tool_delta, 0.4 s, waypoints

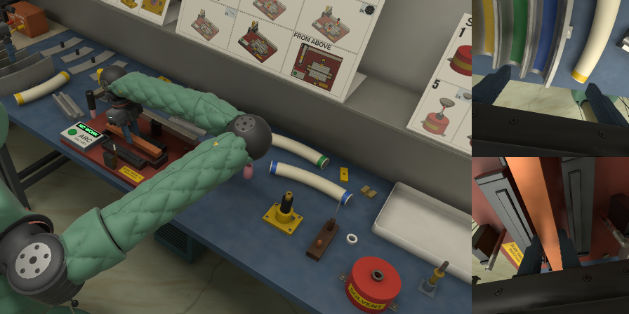R -266 918 1055, 21 97 -14, 56 0 83, 24. L -788 825 1376, 0 100 0, 80 0 -61, 110. Camera 992, 6 68 73, 100 -8 0

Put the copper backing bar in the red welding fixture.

R505500520500499501477 L500500500500500500500
